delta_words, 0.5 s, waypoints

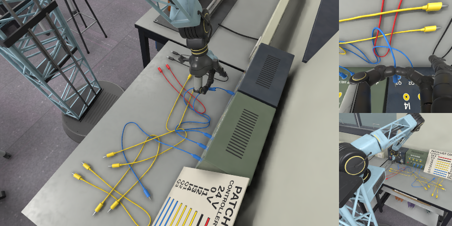R 178 623 449, 32 92 -22, 57 0 82, 0, tips 0 -11 159, 30 94 176, 0 7 161, -30 103 173. Camera 712, 2 89 46, 100 -3 0

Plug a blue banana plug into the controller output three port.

R right 32 down 33 near 18 tipnear 1 ccw 11 tipright 1 open 1t500515489i500500500m500476483r500505497
